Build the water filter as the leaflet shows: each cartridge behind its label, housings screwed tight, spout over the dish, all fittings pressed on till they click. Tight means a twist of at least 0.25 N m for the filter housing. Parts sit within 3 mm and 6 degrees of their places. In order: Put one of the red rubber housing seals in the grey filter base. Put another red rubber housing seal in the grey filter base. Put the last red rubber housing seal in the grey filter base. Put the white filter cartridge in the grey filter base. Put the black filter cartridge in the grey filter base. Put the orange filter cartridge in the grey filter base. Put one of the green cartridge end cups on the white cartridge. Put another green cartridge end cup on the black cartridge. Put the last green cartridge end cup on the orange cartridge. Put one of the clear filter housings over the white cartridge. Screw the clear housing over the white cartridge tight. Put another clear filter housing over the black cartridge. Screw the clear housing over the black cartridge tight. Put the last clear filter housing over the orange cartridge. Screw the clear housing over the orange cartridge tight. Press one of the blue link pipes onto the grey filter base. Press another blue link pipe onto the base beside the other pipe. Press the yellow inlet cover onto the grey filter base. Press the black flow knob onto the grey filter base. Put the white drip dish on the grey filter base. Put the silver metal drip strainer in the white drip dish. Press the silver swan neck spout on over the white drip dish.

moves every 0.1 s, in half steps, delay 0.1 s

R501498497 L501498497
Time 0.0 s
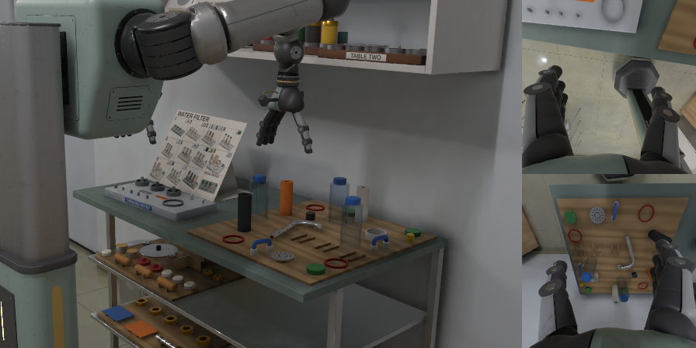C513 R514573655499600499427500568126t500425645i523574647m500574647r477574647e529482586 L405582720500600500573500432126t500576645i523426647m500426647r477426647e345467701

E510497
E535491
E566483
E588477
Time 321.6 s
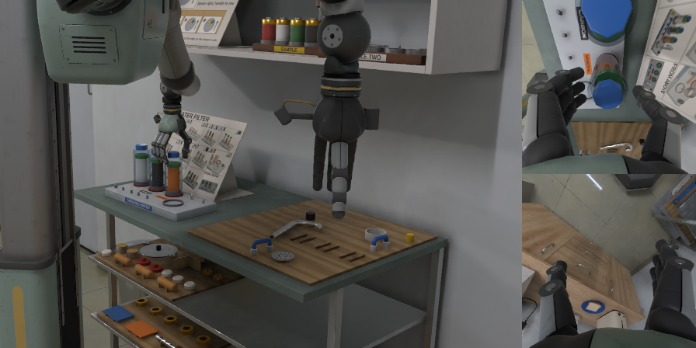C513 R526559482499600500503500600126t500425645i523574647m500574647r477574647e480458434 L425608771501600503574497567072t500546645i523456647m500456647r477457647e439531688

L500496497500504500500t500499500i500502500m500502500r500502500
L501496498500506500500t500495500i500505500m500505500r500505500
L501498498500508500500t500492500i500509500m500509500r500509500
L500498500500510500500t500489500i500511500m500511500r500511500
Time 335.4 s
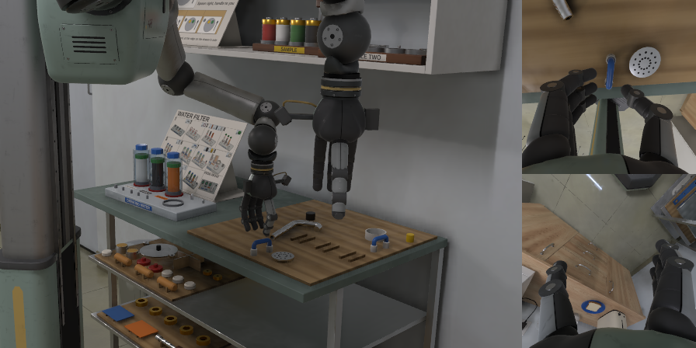C513 R526559482499600500503500600126t500425645i523574647m500574647r477574647e480458434 L499629651500600501556501417035t500528645i523474647m500474647r477474647e438535686

L506538505
L502538501
L498524499
hold
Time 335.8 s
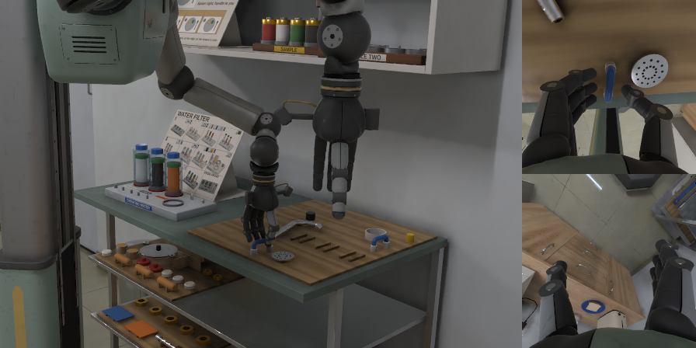C513 R526559482499600500503500600126t500425645i523574647m500574647r477574647e480458434 L501637652500600500556500417035t500528645i523474647m500474647r477474647e439537684

hold
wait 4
Lt500497500i500503500m500504500r500504500
Lt500494500i500506500m500506500r500506500
Lm500506500r500506500
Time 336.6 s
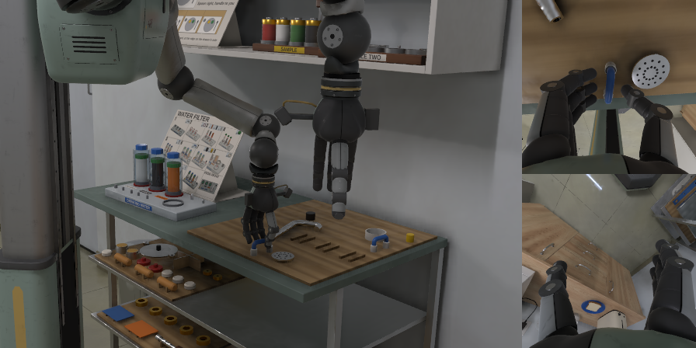C513 R526559482499600500503500600126t500425645i523574647m500574647r477574647e480458434 L501637652500600500556500417035t500527645i523474647m500475647r477474647e438537683

Lt500494500i500506500m500506500r500506500
Lt500494500i500506500m500506500r500506500
Lt500494500i500506500m500506500r500506500
Lt500494500i500506500m500506500r500506500
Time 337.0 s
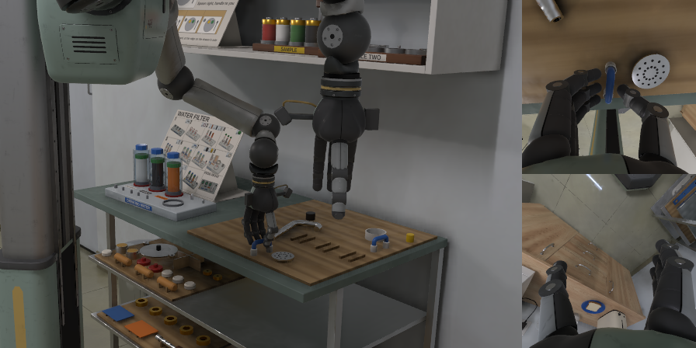C513 R526559482499600500503500600126t500425645i523574647m500574647r477574647e480458434 L501637652500600500556500417021t500521645i523481647m500482647r477481647e438537683

Lt500494500i500506500m500506500r500506500
Lt500494500i500506500m500506500r500506500
Lt500494500i500506500m500507500r500507500
Lt500500499i500503499m500501499r500502499
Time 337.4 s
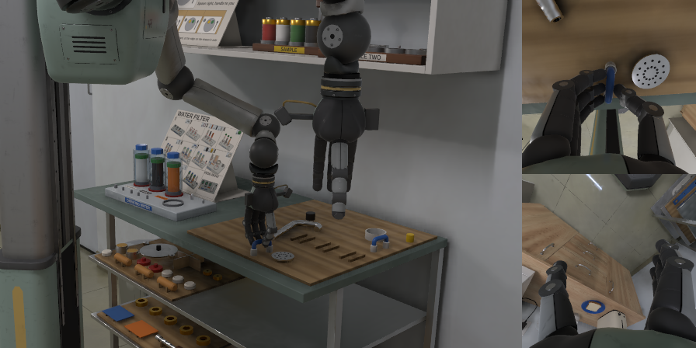C513 R526559482499600500503500600126t500425645i523574647m500574647r477574647e480458434 L501637652500600500556500417009t500515645i523487647m500488648r477488647e438537683

Lt500492496i500504498m500505497r500505497
Lt500484492i500507496m500509495r500508496
Lt500477488i500510495m500512495r500511495
Lt500478489
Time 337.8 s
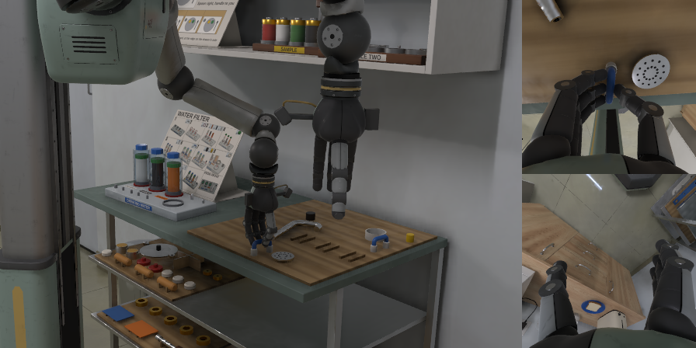C513 R526559482499600500503500600126t500425645i523574647m500574647r477574647e480458434 L501637652500600500556500417007t500515645i523489647m500490647r477490647e438537683

L497492500i500510496
L496478499m500512495
L489468502504496501500
L473468503512488501500
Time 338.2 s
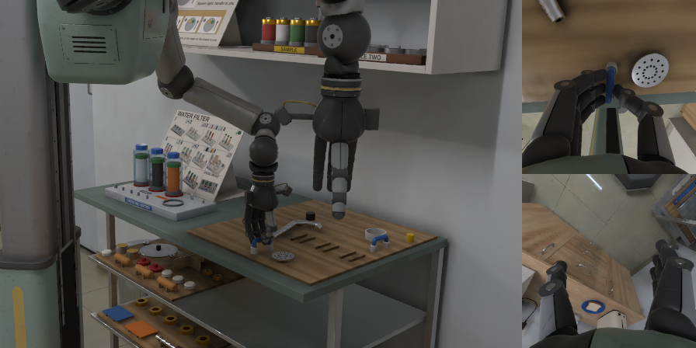C513 R526559482499600500503500600126t500425645i523574647m500574647r477574647e480458434 L500635652500600501556500417006t500513644i523489646m500489647r477490647e438536684

L449474505519476501500e480502500
L421486510527464500500
L399496513532454496500e470492508
L384504520531450491500e459480515
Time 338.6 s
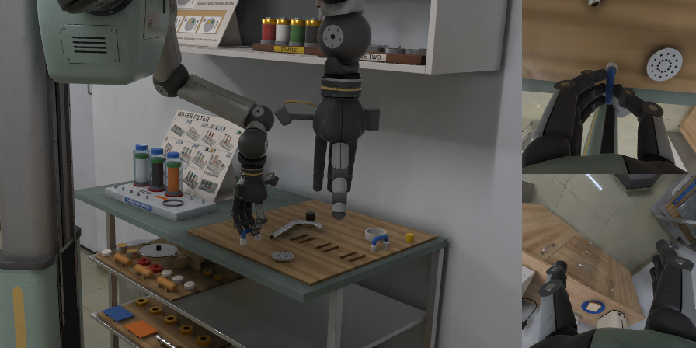C513 R526559482499600500503500600126t500425645i523574647m500574647r477574647e480458434 L493630653499599511566509426006t500513644i523489646m500489647r477490647e434536685

L379506524528450486500
L378506525523450485500
L384504527517452483500
L388502528512456484500
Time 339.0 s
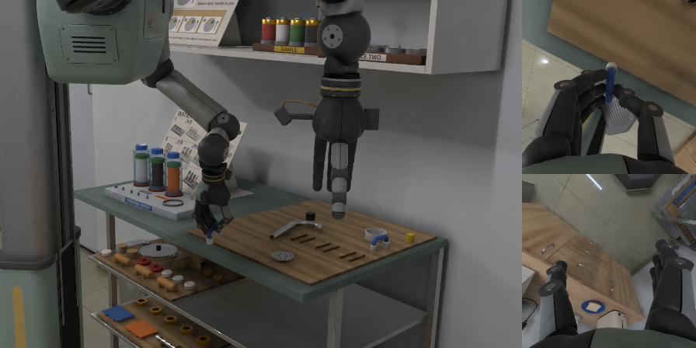C513 R526559482499600500503500600126t500425645i523574647m500574647r477574647e480458434 L465631658499594534591515462006t500513644i523489646m500489647r477490647e422529690

L396498528509460484500
L404494527505460486500
L411490527502462487500
L417490526499466487500
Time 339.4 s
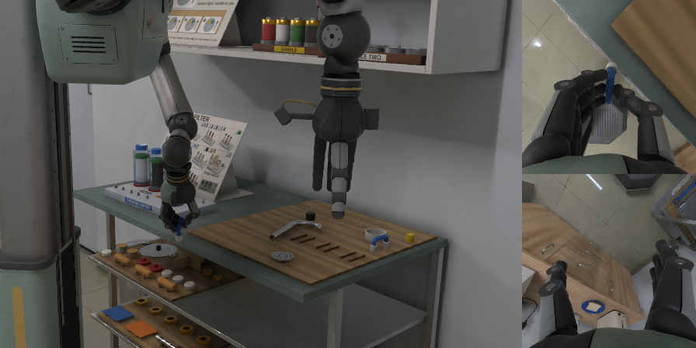C513 R526559482499600500503500600126t500425645i523574647m500574647r477574647e480458434 L441631665497591540600506495006t500513644i523489646m500489647r477490647e421513698

L424488524499470487500
L440488518498474489500
L454490516499482492500
L479494509501492496500
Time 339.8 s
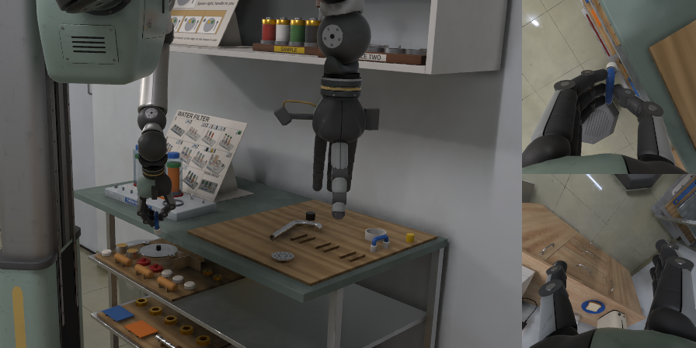C513 R526559482499600500503500600126t500425645i523574647m500574647r477574647e480458434 L425628670496592539598497517006t500513644i523489646m500489647r477490647e423504702

L494498501501498498500
hold
hold
hold
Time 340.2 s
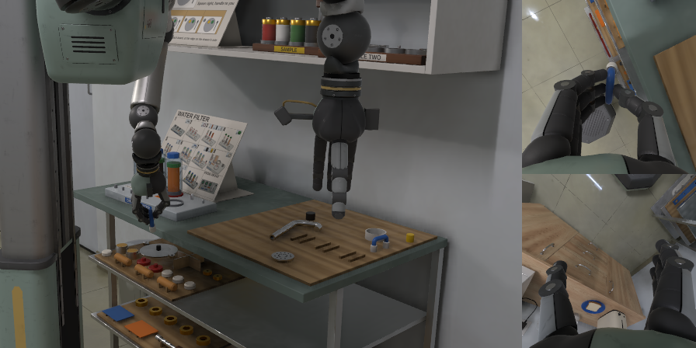C513 R526559482499600500503500600126t500425645i523574647m500574647r477574647e480458434 L423628671496592539598495521006t500513644i523489646m500489647r477490647e423503702

hold
B503506500
B508518500
B514532499
B519543499
